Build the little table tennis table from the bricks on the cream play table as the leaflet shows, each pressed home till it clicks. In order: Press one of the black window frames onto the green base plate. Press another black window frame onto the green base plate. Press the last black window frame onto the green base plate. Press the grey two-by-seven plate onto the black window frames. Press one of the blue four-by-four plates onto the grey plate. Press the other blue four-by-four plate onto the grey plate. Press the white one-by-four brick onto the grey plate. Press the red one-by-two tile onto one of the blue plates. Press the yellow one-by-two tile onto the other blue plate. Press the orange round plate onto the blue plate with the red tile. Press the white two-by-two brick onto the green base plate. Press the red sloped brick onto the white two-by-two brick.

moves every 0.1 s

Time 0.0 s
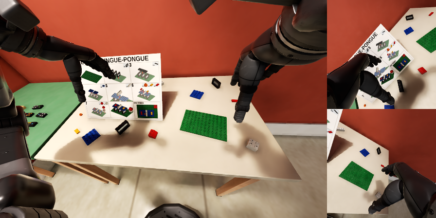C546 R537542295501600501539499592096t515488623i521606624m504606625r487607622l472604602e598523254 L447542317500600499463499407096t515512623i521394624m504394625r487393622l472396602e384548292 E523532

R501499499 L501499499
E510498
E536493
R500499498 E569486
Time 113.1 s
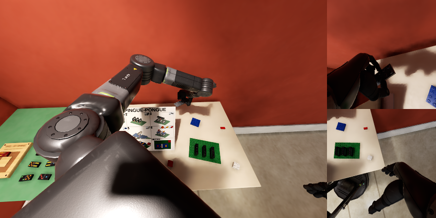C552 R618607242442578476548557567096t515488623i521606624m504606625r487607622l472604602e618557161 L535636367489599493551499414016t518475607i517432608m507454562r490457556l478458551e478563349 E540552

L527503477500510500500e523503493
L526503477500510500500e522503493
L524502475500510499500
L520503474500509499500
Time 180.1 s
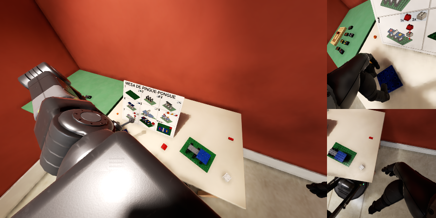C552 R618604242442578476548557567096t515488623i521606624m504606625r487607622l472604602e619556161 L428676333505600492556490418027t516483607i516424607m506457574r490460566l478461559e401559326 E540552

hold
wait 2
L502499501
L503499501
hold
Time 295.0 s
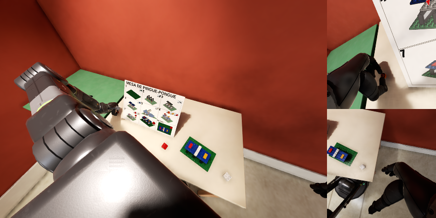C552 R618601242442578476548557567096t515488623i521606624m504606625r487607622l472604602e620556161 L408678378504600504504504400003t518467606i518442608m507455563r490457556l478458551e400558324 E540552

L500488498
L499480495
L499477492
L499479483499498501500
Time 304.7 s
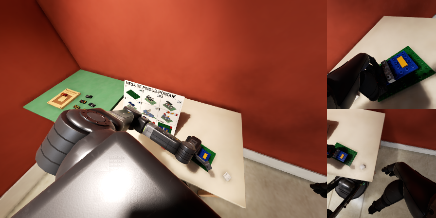C552 R618601242442578476548557567096t515488623i521606624m504606625r487607622l472604602e619556161 L545667302507600499438503421003t518467606i518442608m507455563r490457556l478458551e458613324 E540552

hold
hold
hold
L499502501
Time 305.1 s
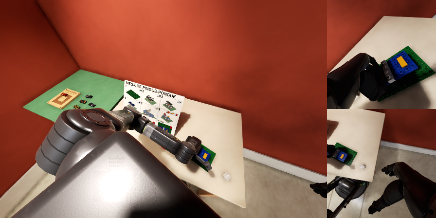C552 R618601242442578476548557567096t515488623i521606624m504606625r487607622l472604602e619556161 L545667302507600499438503421003t518467606i518442608m507455563r490457556l478458551e459613324 E540552

L499503501
L498504501
hold
L498504501500500500500
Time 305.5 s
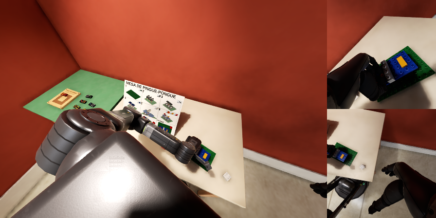C552 R618601242442578476548557567096t515488623i521606624m504606625r487607622l472604602e619556161 L545667302507600499438504421003t518466606i518441607m507455563r490457556l478458551e458613324 E540552

L499505501
hold
hold
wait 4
R500497501 L499501501t500498499i500503499
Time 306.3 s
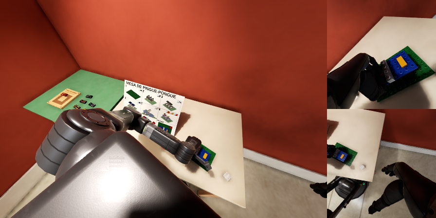C552 R618601242442578476548557567096t515488623i521606624m504606625r487607622l472604602e619556162 L545667302508600499438504422003t517466606i518441608m507455563r490457556l478458551e459613324 E540552

L498502501t499500500i500501500
Lt500501500i500499500
Lt500502501i500498500
Lt500503501i500497500
L499500501t500505502i499496500
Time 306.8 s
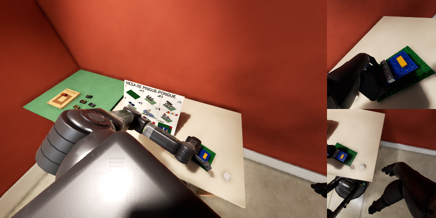C552 R618601242442578476548557567096t515488623i521606624m504606625r487607622l472604602e619556161 L545667302507600499438504421004t518467605i518440607m507455563r490457556l478458551e458613324 E540552

L499499501t500505501i499496501
L498497501t499505501
L497493502t500504500i500499500
L497488502t500501500m500500502r500501501l500501501
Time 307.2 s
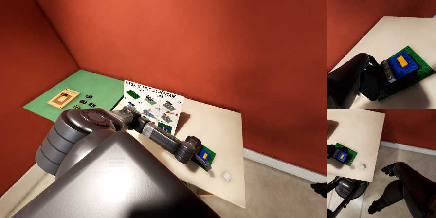C552 R618601242442578476548557567096t515488623i521606624m504606625r487607622l472604602e619556161 L544666302507600499438503421011t517472606i518436608m507455563r490457556l478458551e458613324 E540552

L498483501t500499500m500501506r500503503l500500503
L500480500t500498500i500499500r500502506l500501504
L503478498m500500506l501502506
L505479496m500500506r500500503
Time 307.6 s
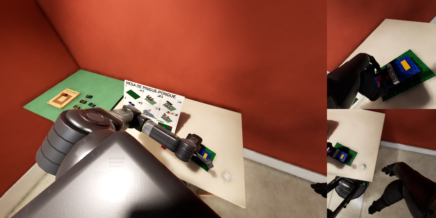C552 R618601242442578476548557567096t515488623i521606624m504606625r487607622l472604602e619556161 L544660302507600499438504421010t517471606i518436608m507456568r490460560l478459554e459612325 E540552

L508483494r500500502l500500502e514499502
L508488494r500500502l500500502
L506493495r500500502
Lr500500502
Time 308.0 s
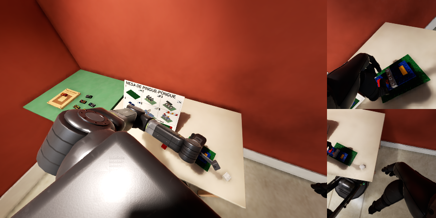C552 R618601242442578476548557567096t515488623i521606624m504606625r487607622l472604602e619556161 L548654299507600499438503421010t517471606i518435608m507456574r490460564l478460559e463612325 E540552

R498499501 Lm500500501r500500502
Ll501501501
hold
Lt500501501i499499502
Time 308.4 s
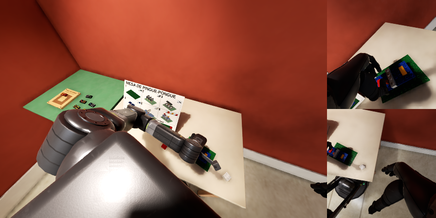C552 R618601242442578476548557567096t515488623i521606624m504606625r487607622l472604602e619556161 L548654299507600499438503421010t517471606i518435608m507457574r490460566l479461560e464612325 E540552

Lt501507509i498491511
Lt500521517i497476517
Lt499533516i498468513
Lt500532507i500474504
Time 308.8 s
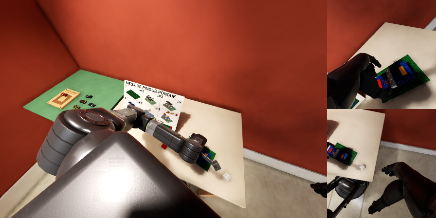C552 R618601242442578476548557567096t515488623i521606624m504606625r487607622l472604602e619556161 L548654299507600499438503421052t517498625i514405626m507456574r490460566l479461560e464612325 E540552

Lt499519500
Lt498509498i501493498
Li500496499
hold
hold
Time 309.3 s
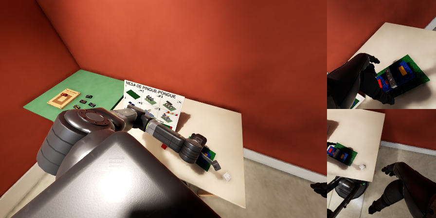C552 R618601242442578476548557567096t515488623i521606624m504606625r487607622l472604602e619556161 L548654299507600499438503421071t515512623i515394624m507456574r490460566l479461560e464612325 E540552

hold
L503499498500502500500t500490502i500510502
L507499494500503500500t500485502i500515502
L513499489500504501500t500484501i500516501
L518499485501505501500t500488500i500512500
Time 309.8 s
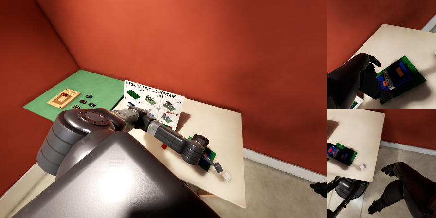C552 R618601242442578476548557567096t515488623i521606624m504606625r487607622l472604602e619556161 L551654297507600499436503424050t515498625i515409626m507456574r490460566l479461560e467612324 E540552

L522499482501507501500t500490500i500511500
L524499480500508502500t500494500i500504500l500500499e529500493
L525499480500508502500t500485499i501513499m500500498r500500498l500500498e530499492
L526498480500508501500t500497500i500503500m499500500r500500501l500500499e530499491
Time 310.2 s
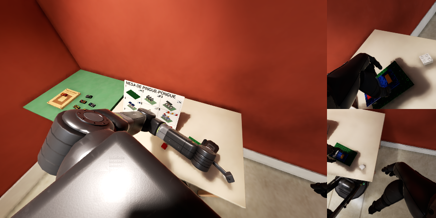C552 R618601242442578476548557567096t515488623i521606624m504606625r487607622l472604602e619556161 L559654290504600499429502430036t515488625i515418625m507456574r490460566l479461560e478613321 E540552

L525499479500508501500t500493499i500509499m500500499r500500499e528500489
L524499480501508501500t500504500i500496500m500500501r500500501l500500501e527499489
L524500479501508501500t500503500e527498487
L524501479500508502500e527497486
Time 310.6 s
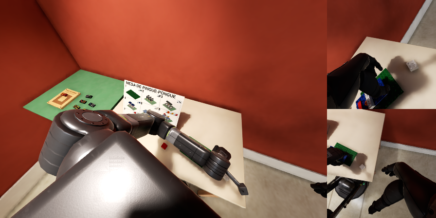C552 R618601242442578476548557567096t515488623i521606624m504606625r487607622l472604602e619556161 L569653282502600500422501438028t515483624i515424625m506456574r490460566l479461559e489612316 E540552

L524504480500507501500e524498485
L522508482500505501500e521499484
L519514484500503500500e517502483
L517518486e514503483
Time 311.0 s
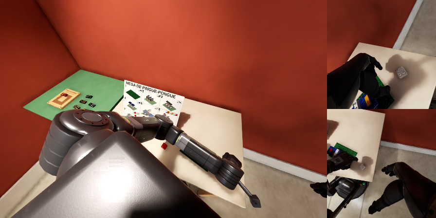C552 R618601242442578476548557567096t515488623i521606624m504606625r487607622l472604602e619556162 L580657273500600500416499445032t515486624i516421625m506456574r490460566l479461560e497612310 E540552

L515520488
L513518490
L509515493
L507511494
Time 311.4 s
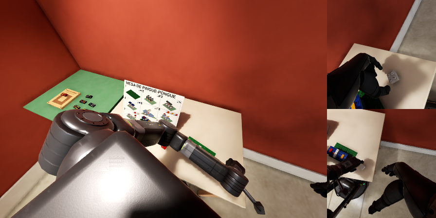C552 R618601243442578476548557567096t515488623i521606624m504606625r487607622l472604602e619556162 L585665269500600500416499445032t515486624i516421625m506456574r490460566l479461560e501613304 E540552

hold
hold
L499499501
hold
hold
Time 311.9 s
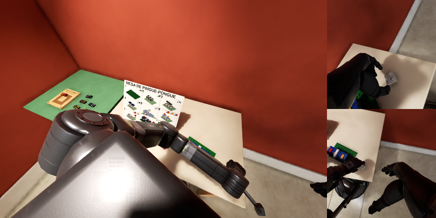C552 R618601243442578476548557567096t515488623i521606624m504606625r487607622l472604602e619556162 L587666268500600499416500445032t515486624i516421625m506456574r490460566l479461560e502614303 E540552

L499502501t500499500
L500506501t500491499i500508499m500500499r500500499l500500499
L500511501t500497500i500502500m499500500r500499500l501500500
L500513501501501499500t500494500i500505500m500500499r500499500
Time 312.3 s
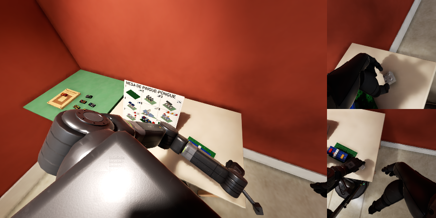C552 R618601243442578476548557567096t515488623i521606624m504606625r487607622l472604602e619556162 L587670269500600500416500446025t515481624i516425625m506456574r490460566l479461559e501614302 E540552

L500515501t500502501i500499501m500500501r500500501l500500501
L500514501500501499500
L500512500
L499509500500500499500t500501500e501500499
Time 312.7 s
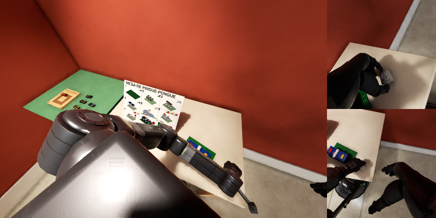C552 R618601243442578476548557567096t515488623i521606624m504606625r487607622l472604602e619556162 L587675269501600500415501447026t515482625i516424626m506457575r490460567l479461560e501615300 E540552

L499504500
hold
hold
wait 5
Lt500494500i500505500
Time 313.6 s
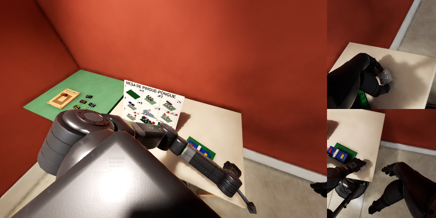C552 R618601243442578476548557567096t515488623i521606624m504606625r487607622l472604602e619556162 L587676269502600500416501446027t515482625i516424626m506456575r490460567l479461560e501615301 E540552

hold
Lt500494500i500505500
Lt500495500i500506500
Lt500495500
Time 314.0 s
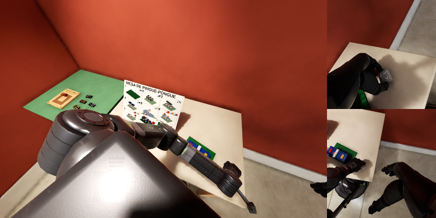C552 R618601243442578476548557567096t515488623i521606624m504606625r487607622l472604602e619556162 L587676269502600500416501446016t515475625i516431626m506456575r490460567l479461560e501615301 E540552

Lt500498500
Lt501488497i501512497m500500498r500500498l500500499
L499499500t502476492i503523492m500500497r500500497l501500497
Lt503468487i505532487m500500497r500500497
Lm500500497r500500497l501499497
Lt503468487i506532486m500500497r500500497l501500497
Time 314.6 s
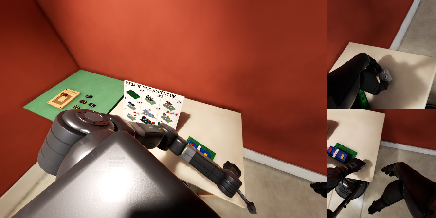C552 R618601243442578476548557567096t515488623i521606624m504606625r487607622l472604602e619556162 L587676269502600500416501446013t515472624i515433625m506456571r490460563l479461557e501615301 E540552

Li506532487m500500497r500500497l501500498
Lm500500497r500500497l500500498
hold
Lm500500497r500499497l500500498
L500498500
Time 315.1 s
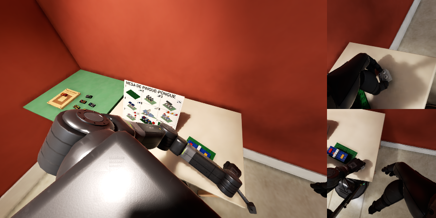C552 R618601243442578476548557567096t515488623i521606624m504606625r487607622l472604602e619556162 L587676269502600500416501446013t515472624i515432625m506456567r491460559l479461554e501615301 E540552

L500494500m500500497l500499498
L499489501r499499498
L499483501
L499480502500501500500t502468488m500499499r499499499l500499499
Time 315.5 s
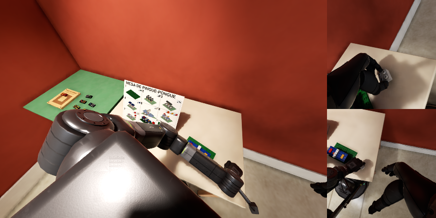C552 R618601243442578476548557567096t515488623i521606624m504606625r487607622l472604602e619556162 L587672269502600500416501446013t515472624i515432625m506456564r490459557l479460552e501615302 E540552

L498482504500506500500
L497485507500510500500
L497490510500514500500r500499499l500499500
L496494513500516500500
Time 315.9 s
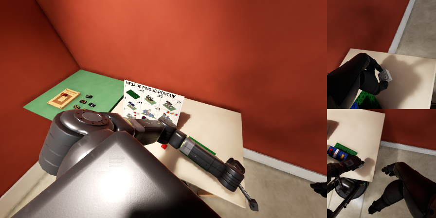C552 R618601243442578476548557567096t515488623i521606624m504606625r487607622l472604602e619556162 L587667271502600500411502455013t514472624i515433625m506455563r490458556l478459551e500612308 E540552

L496495514500518500500e493486526
L497495514500518500500e494484526
L497495513500518500500
L497496513499518500500
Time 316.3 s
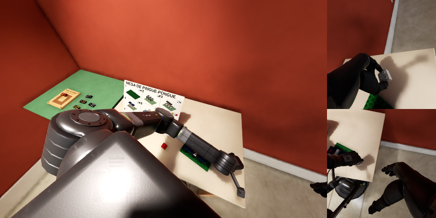C552 R618601242442578476548557567096t515488623i521606624m504606625r487607622l472604602e619556162 L586665276502600500403502478013t514473624i515433625m506455563r490457556l478458551e497607318 E540552

L497496513499518500500
L497496513500517500500
L496496513500517500500
L496496514500518500500
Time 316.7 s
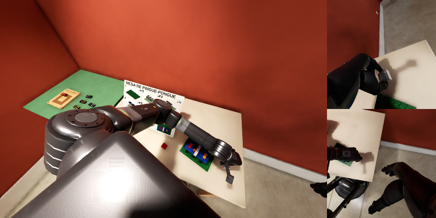C552 R618601242442578476548557567096t515488623i521606624m504606625r487607622l472604602e619556161 L585664282501600500400501505013t514473624i515433625m506455563r490457556l478458551e495600326 E540552

L496496513500518500500e502475519
L497495513500518500500
L497495514499518500500
L497496514499517500500
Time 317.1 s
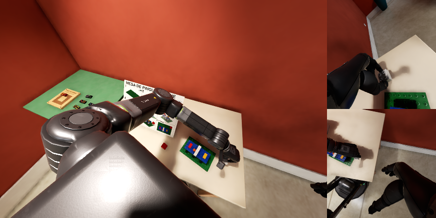C552 R618601242442578476548557567096t515488623i521606624m504606625r487607622l472604602e619556161 L585663287501600500404501528013t514473624i515433625m506455563r490457556l478458551e496590332 E540552

L496496514500517500500
L496496513500518500500
L495496514500518500500
L495498513500517500500
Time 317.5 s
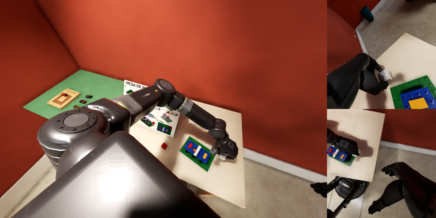C552 R618601242442578476548557567096t515488623i521606624m504606625r487607622l472604602e619556161 L584661293501600499415501553013t514473624i515433625m506455563r490457556l478458551e498582336 E540552

L493503512500514500500
L491508510499509500500
L488513509499505500500
L488515508
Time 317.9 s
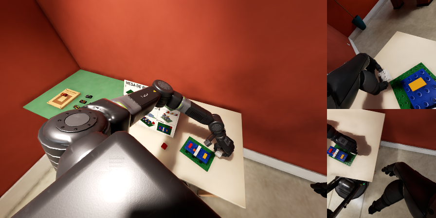C552 R618601242442578476548557567096t515488623i521606624m504606625r487607622l472604602e618556161 L581664297501600499423502564013t514473624i515433625m506455563r490457556l478458551e495585336 E540552

L489514506
L492511504
L496505502e500500500
hold
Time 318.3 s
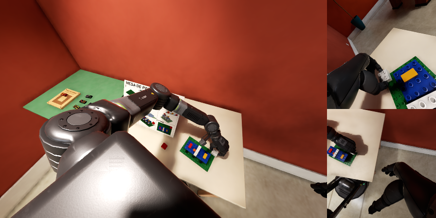C552 R618601242442578476548557567096t515488623i521606624m504606625r487607622l472604602e619556161 L578669299501600498424502564013t514473624i515433625m506455563r490457556l478458551e493587336 E540552

L499499500
hold
hold
L499500500
L499501500500499500500
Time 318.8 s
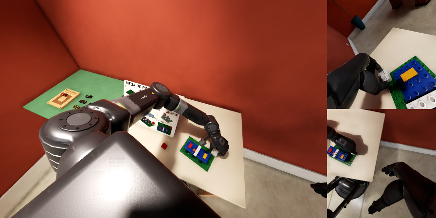C552 R618601242442578476548557567096t515488623i521606624m504606625r487607622l472604602e619556161 L578670299501600498424502564013t514473624i515433625m506455563r490457556l478458551e493587336 E540552

L499503499
L499504499499498500500
L499505499
L499505500499498500500
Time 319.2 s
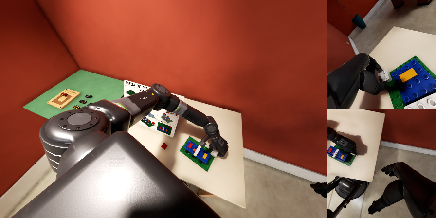C552 R618601242442578476548557567096t515488623i521606624m504606625r487607622l472604602e619556161 L578672299501600497422502563013t514473624i515433625m506455563r490457556l478458551e493588335 E540552

L499504500
L499502500
hold
hold
hold
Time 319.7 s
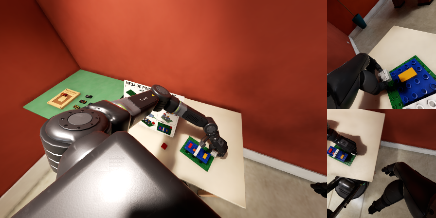C552 R618601242442578476548557567096t515488623i521606624m504606625r487607622l472604602e619556161 L578673299501600497422502562013t514473624i515433625m506455563r490457556l478458551e493589335 E540552

L499501500
L499505500
L499508500
L499508500
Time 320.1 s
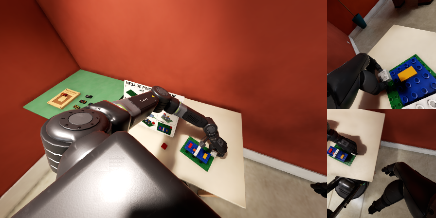C552 R618601242442578476548557567096t515488623i521606624m504606625r487607622l472604602e619556161 L578674299501600497421502562014t514473624i515433625m506455563r490457556l478458551e493590334 E540552

L498508499
L498507499
L498507500
L498508500
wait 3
L498509500
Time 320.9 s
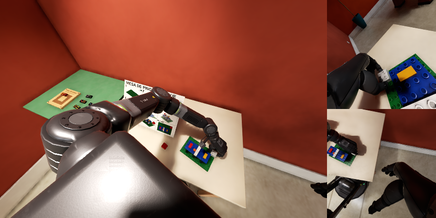C552 R618601242442578476548557567096t515488623i521606624m504606625r487607622l472604602e619556162 L579675300501600498421502562014t514473624i515433625m506455563r490457556l478458551e494591334 E540552

hold
L498508500
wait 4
R500498501 L499502501t502483495i503517495
L498504500t500501500i500501500
Li500499500
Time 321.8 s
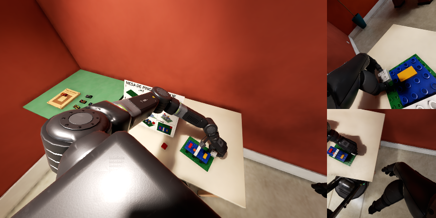C552 R618601242442578476548557567096t515488623i521606624m504606625r487607622l472604602e619556161 L579675299501600497421502562016t515475624i515433625m506455563r490457556l478458551e494591333 E540552

Lt500501500i500498500
Lt500501500i500498500
Lt500502500i500498500
Lt500510500i500492500m500501504r500500503l501502502
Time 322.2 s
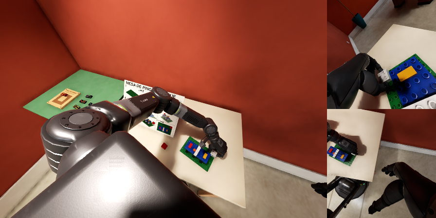C552 R618600242442578476548557567096t515488623i521606624m504606625r487607622l472604602e619556161 L579675299501600497421502562017t515475624i515430625m506455563r490457556l478458551e494591333 E540552

Lt500514500i500491500m500501507r500501503l500501503
Lt500514501i500494500m500501507r500502507l501502505
Lt501513501m500500506r500501504l500501504
Lt501506501m500500504
